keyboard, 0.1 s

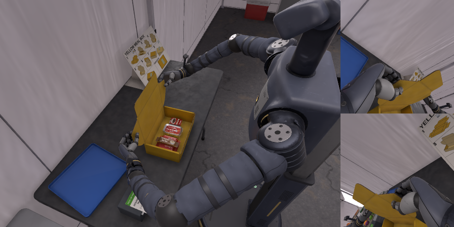R -61 789 951, -33 0 -94, -94 9 33, 7, tips 15 35 124, 21 57 126, 4 56 125, -12 60 121, -28 58 109. L -186 791 602, 33 1 94, 94 -9 -33, 8, tips 15 -36 125, 21 -61 125, 4 -57 125, -12 -57 122, -28 -61 109. Base. Camera 1759, -2 73 68, 100 3 0

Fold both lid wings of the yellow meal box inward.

R> x7 thumb 0 2 0 index 0 -2 0 middle 0 -1 0 ring 0 -1 0 little 0 -2 0 L> x8 thumb 0 -1 0 index 0 1 0 middle 0 2 0 ring 0 2 0 little 0 2 0
